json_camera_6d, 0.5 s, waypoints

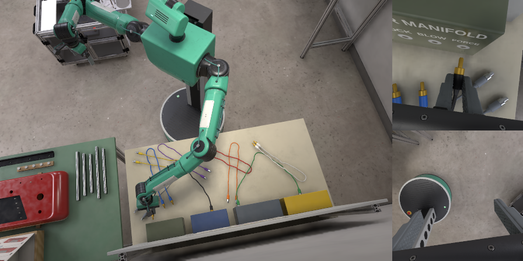R -611 -395 1412, 3 35 94, -85 -49 21, 110. L -241 446 1419, 9 71 70, -99 17 -4, 14. Base. Camera 1546, -3 -35 -94
{"right": {"position": [-0.611, -0.395, 1.412], "rotation": [-0.533, 0.799, -0.277, -0.845, -0.492, 0.209], "gripper": 0.110}, "left": {"position": [-0.241, 0.446, 1.419], "rotation": [0.144, 0.689, -0.711, -0.985, 0.169, -0.036], "gripper": 0.014}, "base": [0.000, 0.000, 0.000]}

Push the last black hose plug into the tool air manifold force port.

{"right": {"position": [-0.611, -0.395, 1.411], "rotation": [-0.533, 0.799, -0.278, -0.845, -0.492, 0.208], "gripper": 0.110}, "left": {"position": [-0.241, 0.446, 1.419], "rotation": [0.144, 0.689, -0.710, -0.985, 0.169, -0.036], "gripper": 0.000}, "base": [0.000, 0.000, 0.000]}
